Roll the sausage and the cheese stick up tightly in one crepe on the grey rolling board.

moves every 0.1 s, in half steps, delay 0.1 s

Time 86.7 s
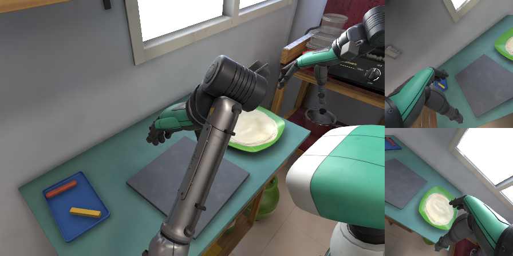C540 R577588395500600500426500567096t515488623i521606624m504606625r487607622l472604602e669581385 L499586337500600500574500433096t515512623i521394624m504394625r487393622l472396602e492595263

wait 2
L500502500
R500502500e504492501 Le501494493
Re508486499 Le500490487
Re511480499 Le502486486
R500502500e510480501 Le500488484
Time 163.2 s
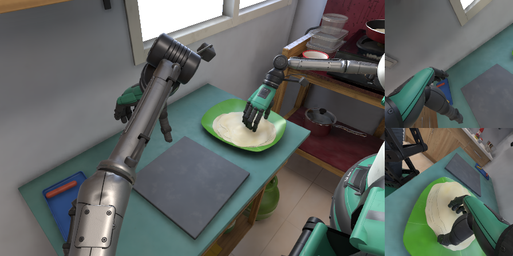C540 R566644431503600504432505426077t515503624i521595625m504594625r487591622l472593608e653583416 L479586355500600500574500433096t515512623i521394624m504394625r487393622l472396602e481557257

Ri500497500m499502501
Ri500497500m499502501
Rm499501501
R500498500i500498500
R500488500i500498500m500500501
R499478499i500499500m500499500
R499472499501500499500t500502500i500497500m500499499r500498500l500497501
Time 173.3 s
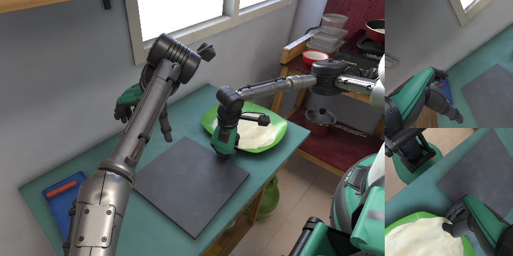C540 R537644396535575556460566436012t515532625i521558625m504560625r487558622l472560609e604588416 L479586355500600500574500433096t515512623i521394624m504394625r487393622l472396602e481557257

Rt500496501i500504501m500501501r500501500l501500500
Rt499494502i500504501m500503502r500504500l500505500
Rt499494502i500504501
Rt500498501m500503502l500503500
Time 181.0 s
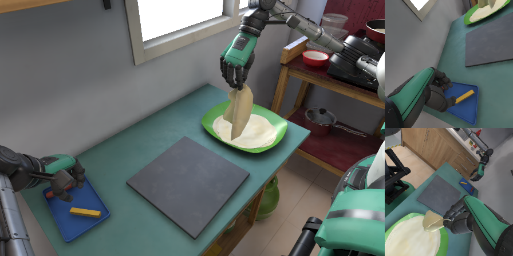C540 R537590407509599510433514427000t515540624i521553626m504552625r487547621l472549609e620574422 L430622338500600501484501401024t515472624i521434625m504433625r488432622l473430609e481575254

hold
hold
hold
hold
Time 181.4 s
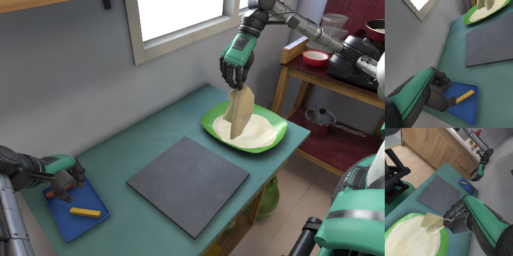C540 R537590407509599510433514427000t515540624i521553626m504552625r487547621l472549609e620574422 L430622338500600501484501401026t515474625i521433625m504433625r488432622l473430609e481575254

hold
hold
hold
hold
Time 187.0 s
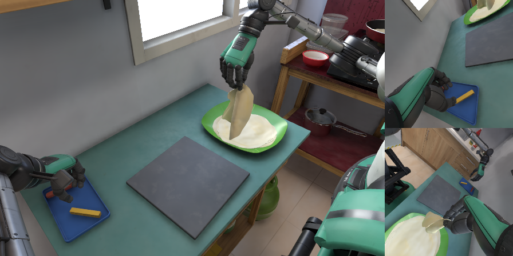C540 R537590407509599510433514427000t515540624i521553626m504552625r487547621l472549609e620574422 L430622338500600501484501401026t515474625i521433625m504433625r488432622l473430609e481575254

R495498494
R487498488
R479500479499500501500
R473500470
R468500464499500501500
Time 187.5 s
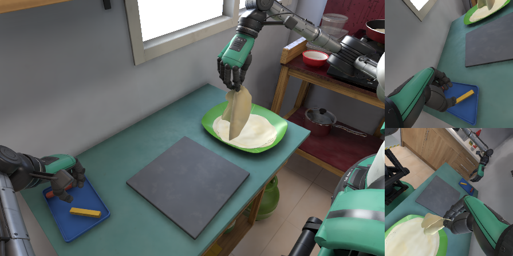C540 R534590404509599510434513427000t515540624i521553626m504552625r487547621l472549609e618574422 L430622338500600500484501401026t515474625i521433625m504433625r488432622l473430609e481575254

R464500460e469494495
R463500461500500503500
R461500462498500504500
R463500461
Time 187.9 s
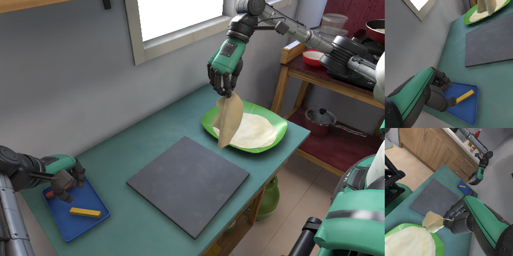C540 R528590397509599509434513426000t515540624i521553626m504552625r487547621l472549609e611574421 L430622338500600500484501401026t515474625i521433625m504433625r488432622l473430609e481575254

R465500461499500501500
R465500461499500501500
R465502461497500503500
R465502461
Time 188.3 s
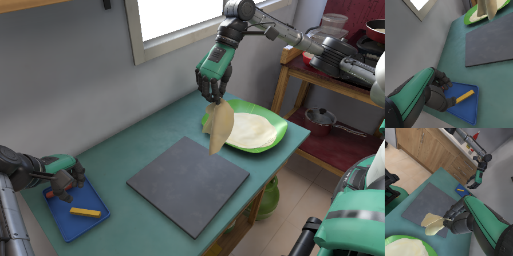C540 R518590388507599508433511426000t515540624i521553626m504552625r487547621l472549609e603574418 L430622338500600500484501401026t515474625i521433625m504433625r488432622l473430609e481575254

R463500461
R463498461500500503500
R463500458
R466500458499500501500e467490481
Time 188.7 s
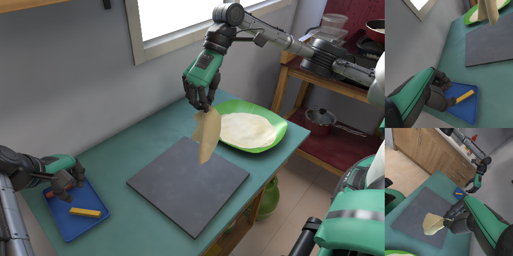C540 R511591381506600507433509426000t515540624i521553626m504552625r487547621l472549609e595574415 L430622338500600500484500401026t515474625i521433625m504433625r488432622l473430609e481575254

R466500458
R464502460
R464506460499500501500
R463504458498500504500
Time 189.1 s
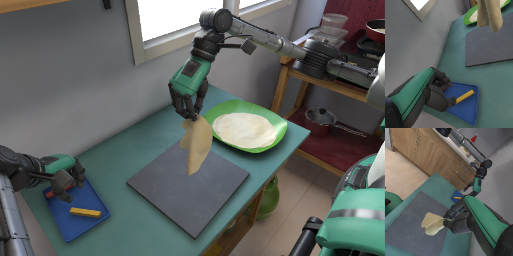C540 R502591371506600506433508426000t515540624i521553626m504552625r487547621l472549609e587572410 L430622337500600500484501401026t515474625i521433625m504433625r488432622l473430609e481575254

R463504458
R466506458
R466506458499500501500
R464506460
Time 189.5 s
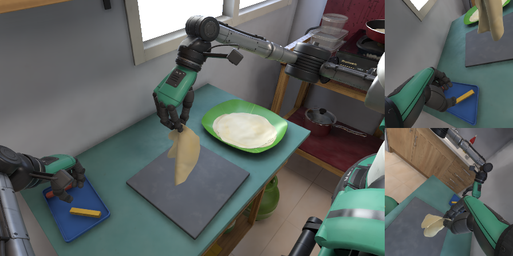C540 R494592362504600505433507426000t515540624i521553626m504552625r487547621l472549609e579572405 L430622338500600500484501401026t515474625i521433625m504433625r488432622l473430609e481575254

R465506461
R470506463e476492476
R476506467500500503500 Le500496500
R480504475
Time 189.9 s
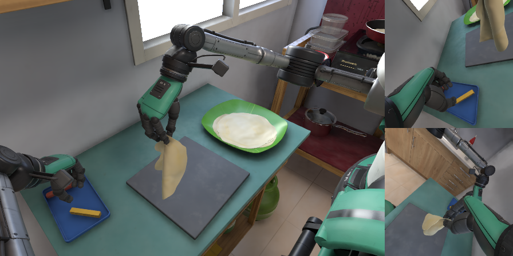C540 R486594353504600505433506426000t515540624i521553626m504551625r487547621l472549609e572571398 L430622338500600501484501401026t515474625i521433625m504433625r488432622l473430609e481575254

R484502482499502501500
R494512490 L503502500
R500516500499500501500
R504522504497500503500
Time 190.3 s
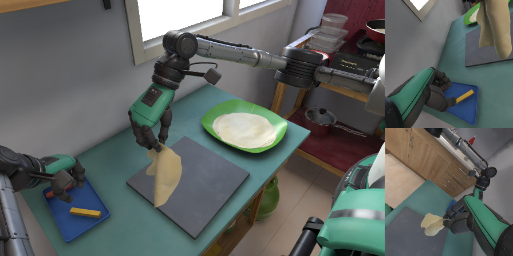C540 R483595349504600504433506426000t515540624i521553626m504551625r487547621l472549609e570570395 L430622337500600501484501401026t515474625i521433625m504433625r488432622l473430609e481574254

R507528507497500503500
R512530511
R516530512499500501500
R520530520497500503500
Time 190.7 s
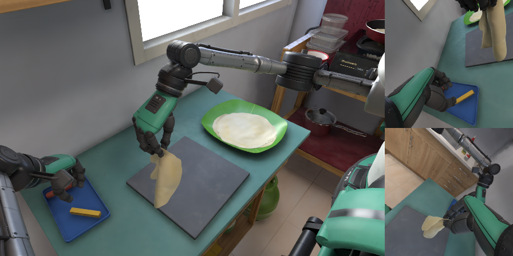C540 R484601351502600502433503426000t515540624i521553626m504551625r487547621l472549609e572575398 L430622338500600501484501401026t515474625i521433625m504433625r488432622l473430609e481574254

R521528524
R522526528499500501500
R524526527499500501500
R523526525497500503500
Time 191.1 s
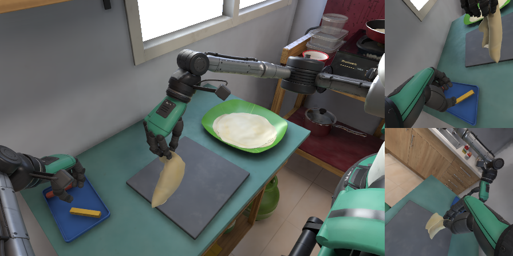C540 R489608355501600501433501426000t515540624i521553626m504551625r487547621l472549609e578580403 L430622338500600501484501401026t515474625i521433625m504433625r488432622l473430609e481574254

R523528525
R523528525499500501500
R521526527499500501500
R518522524496500501500
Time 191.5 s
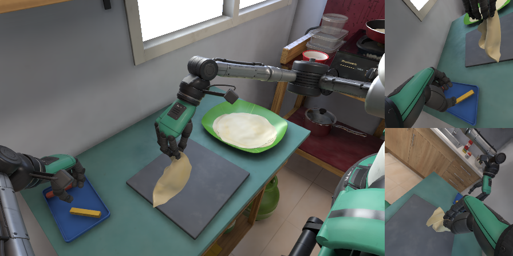C540 R494614361499600500433499426000t515540624i521553626m504551625r487547621l472549609e585585407 L430622338500600501484501401026t515474625i521433625m504433625r488432622l473430609e481574254

R519518521
R515514516
R511508512
hold
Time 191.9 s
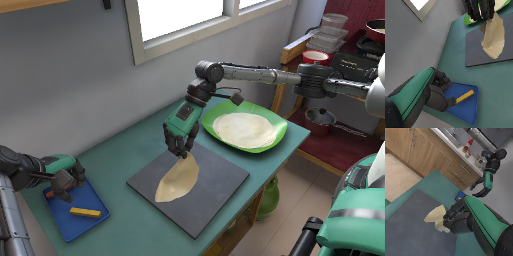C540 R497618366498600498433497426000t515540624i521553626m504552625r487547621l472549609e590588410 L430622338500600501484501401026t515474625i521433625m504433625r488432622l473430609e481574254

R501500501
hold
R500500500500500503500
hold
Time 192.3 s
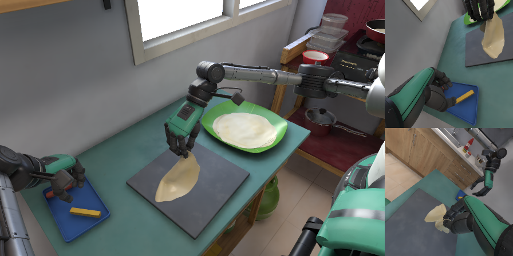C540 R498618366498600498433497426000t515540624i521553626m504552625r487547621l472549609e591588410 L430622338500600501484501401026t515474625i521433625m504433625r488432622l473430609e481574254

R501500501500500500500
hold
R501498499
hold
hold
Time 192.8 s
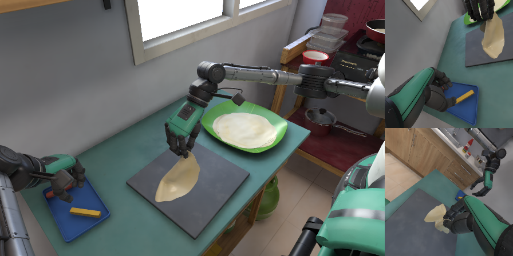C540 R498619366497600498433496426000t515540624i521553626m504552625r487547621l472549609e592588410 L430622338500600501484501401026t515474625i521433625m504433625r488432622l473430609e481574254

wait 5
R504502499
R509504495
R514506495500502500500
R517508495e515500511
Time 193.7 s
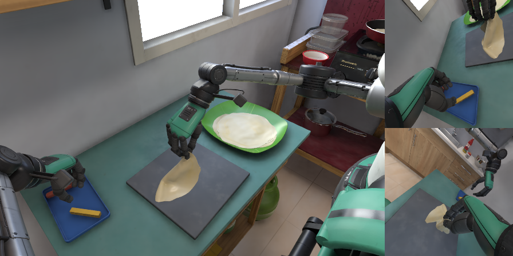C540 R499619366497600498433497426000t515540624i521553626m504552625r487547621l472549609e592589410 L430622338500600501484501401026t515474625i521433625m504433625r488432622l473430609e481574254

R520510493500502500500
R520512493500502500500
R522512494500504500500
R523512496
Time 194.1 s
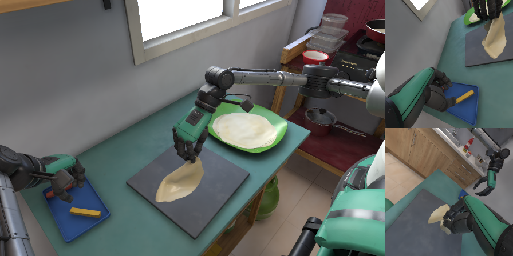C540 R503622364497600498431497428000t515540624i521553626m504552625r487547621l472549609e596590412 L430622338500600501484501401026t515474625i521433625m504433625r488432622l473430609e481575254

R524512494500504500500
R523512496499504499500
R522512494499504499500
R521512497500504500500
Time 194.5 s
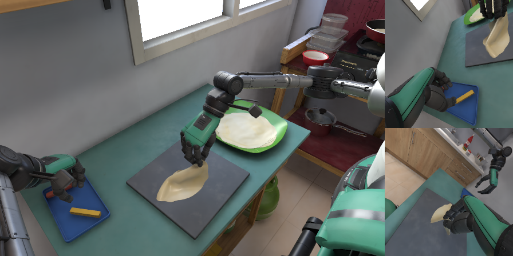C540 R508624363498600498429497430000t515540624i521553626m504552625r487547621l472549609e601591414 L430622338500600501484501401026t515474625i521433625m504433625r488432622l473430609e481575254

R520512496
R519512497500502500500
R516508497500504500500
R513504499
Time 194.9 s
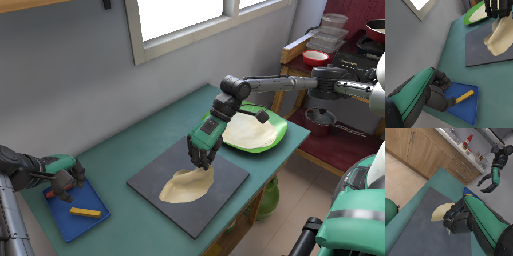C540 R512627362497600498427496431000t515540624i521553626m504552625r487547621l472549609e605593415 L430622338500600501484501401026t515474625i521433625m504433625r488432622l473430609e481575254

hold
hold
R500500500
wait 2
R504502502
R510506505499502501500
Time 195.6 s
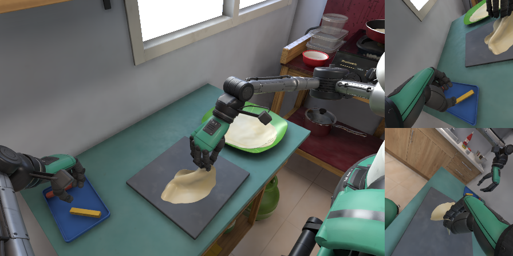C540 R513627363497600498427496432000t515540624i521553626m504552625r487547621l472549609e606593415 L430622338500600501484501401026t515474625i521433625m504433625r488432622l473430609e481575254

R514510509497504503500
R518512511497506503500
R519512512497506503500
R520514514497506503500
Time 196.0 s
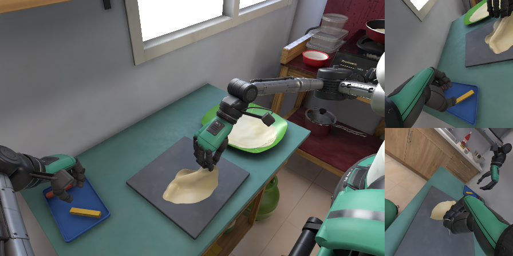C540 R516630364496600496425494434000t515540624i521553626m504552625r487547621l472549609e611594416 L430622338500600501484501401026t515474625i521433625m504433625r488432622l473430609e481575254

R522514515497506505500
R522516518497506505500
R520514520496506504500
R520514520496504504500
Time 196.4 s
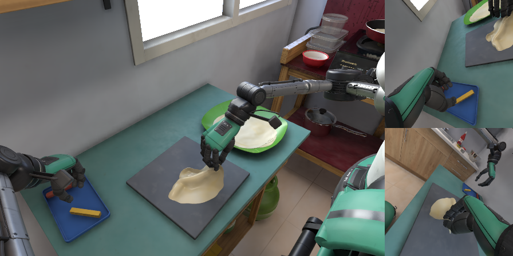C540 R520633367492600494422490438000t515540624i521553626m504552625r487547621l472549609e619596417 L430622338500600501484501401026t515474625i521433625m504433625r488432622l473430609e481575254

R519514521497502505500
R517516522497502505500
R519514521496502504500
R520512520494502505500e535492501
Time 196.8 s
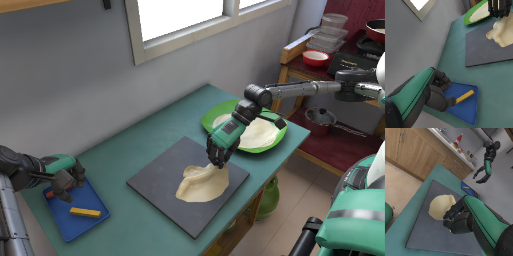C540 R524636372488599492421486440000t515540624i521553626m504552625r487547621l472549609e627596417 L430622338500600501484501401026t515474625i521433625m504433625r488432622l473430609e481575254

R517512519497504505500
R516510518497504505500
R512508513
R508506512497500503500
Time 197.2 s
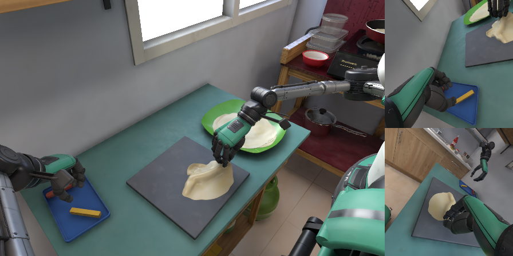C540 R528639376484598489421481442000t515540624i521553626m504552625r487547621l472549609e635595417 L430622338500600501484501401026t515474625i521433625m504433625r488432622l473430609e481574254

hold
hold
hold
hold
L511498503499496501500
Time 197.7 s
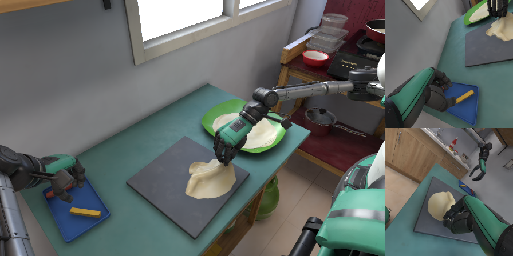C540 R529639377483598488421479443000t515540624i521553626m504552625r487547621l472549609e637595417 L430622338500600501484501401026t515474625i521433625m504433625r488432622l473430609e481574254

R500500500499500501500 L521498508497494500500
R500500500498500504500 L532496515497492500500
R500502500497500505500 L543494521496490498500t500499500i500501500r500501500
R503502500497500505500 L549494526494486500500
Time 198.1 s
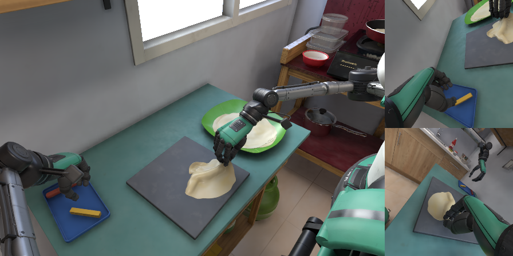C540 R529639377481597487421477443000t515540624i521553626m504552625r487547621l472549609e637595417 L435622339500600499488499401026t515474625i521433625m504433625r488432622l473430609e481574252

R503500500495500507500 L554496527494484500500m500501500l500501500
R501498501495500507500 L555498529494484500500
R501500501494500505500 L558498529494484500500t500499500i500499500m499500500r500501500e499488499
R500500500495500507500 L558498529494486500500i500501500m500501500
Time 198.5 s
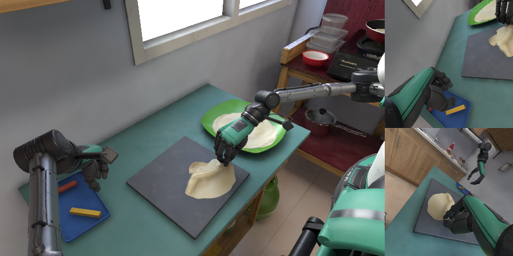C540 R529640377477596484422472444000t515540624i521553626m504552625r487547621l472549609e639596416 L446621345501600495499495400024t515473625i521434625m504434625r488433622l473431609e481573250

R500500500495500507500 L556498527494486500500m500501500l500501500
R501500501497500505500 L554498527494484500500
R501502501496500504500 L552498529494484500500t500499500m500501500
R501500501494500505500 L552498529494484500500
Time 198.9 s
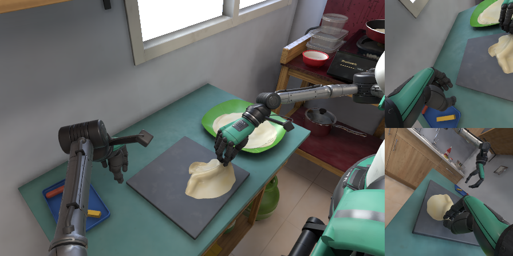C540 R529640377473594481424467445000t515540624i521553626m504552625r487547621l472549609e641597415 L458621351502600490511490401022t515472625i521435625m504435625r488434621l473432609e481571251

R501500501495500507500 L553500530494484500500i500499500r500501500l500501500
R503500500497500505500 L553502533494484500500i500501500
R503500500497500505500 L553504533496484498500e495490534
R501500499 L556506533495482497500
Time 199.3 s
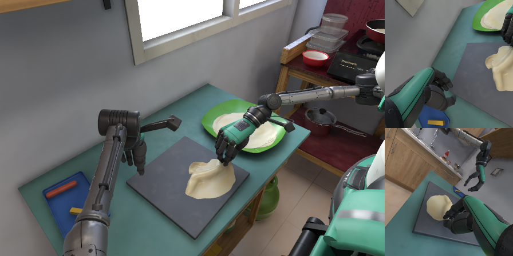C540 R529640378469592478425462446000t515540624i521553626m504552625r487547621l472549609e643598415 L470621357503599486523486404021t515471625i521435625m504435625r488435621l473433609e480570256

R501500499497500503500 L557508535495482497500t500499500m500501500l500501500
L560512535495482497500
L560512535496482498500i500499500m499500500r500501500
L557514535496482498500i500501500m500501500
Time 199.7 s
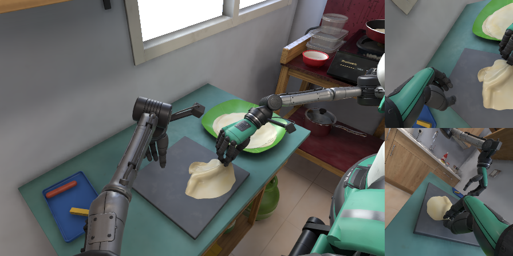C540 R529640377467591476426459447000t515540624i521553626m504552625r487547621l472549609e644598414 L482623364507598483535482408020t515471625i521436625m504436625r488435621l473433609e479569265

L554516537495482497500
L550518536495482497500e505498557
L548520533496482498500
L538522528496482498500
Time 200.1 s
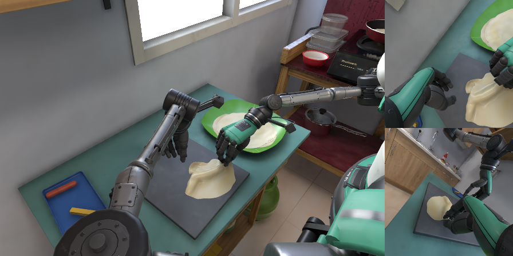C540 R529640377467591476426459446000t515540624i521553626m504552625r487547621l472549609e644598414 L493626371511598481546478414019t515470625i521436625m504437625r488436621l473434609e480570277

L533528525496484498500
L523534520497490500500
L516538515
L511534509
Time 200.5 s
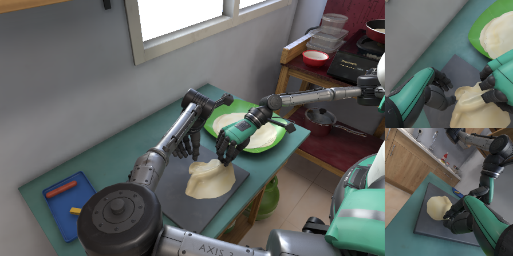C540 R529640377467591476426459446000t515540624i521553626m504552625r487547621l472549609e644598414 L502633377515597479556475421018t515470625i521437625m504437625r488436621l473434609e482572287

L507528505
L503520503
L501518501
L500514500
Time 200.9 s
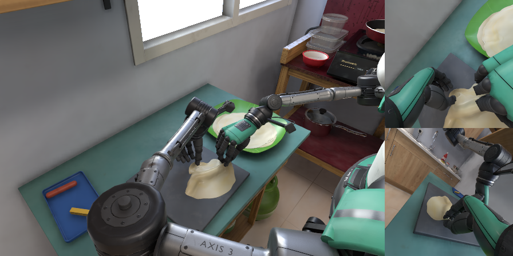C540 R529640377467591476426459446000t515540624i521553626m504552625r487547621l472549609e644598414 L503639378515597479556475421018t515470625i521437625m504437625r488436621l473434609e483575289

L500514500
L500510500
L500508500
hold
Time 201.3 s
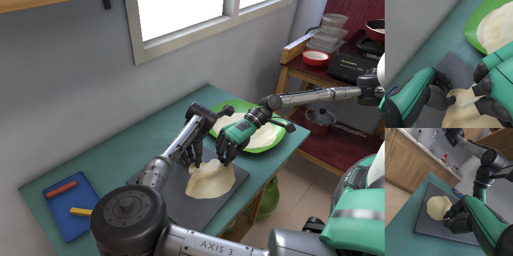C540 R529640377467591476426459446000t515540624i521553626m504552625r487547621l472549609e644598414 L503642379515597479556475421018t515470625i521437625m504437625r488436621l473434609e483576289

hold
hold
Lt500498499i500499500r500503500l500503500
L501500499t500494499i500502500m500501500r500506500l500506500
L501502499t499498500i500501500m500502500r500501500l500502500
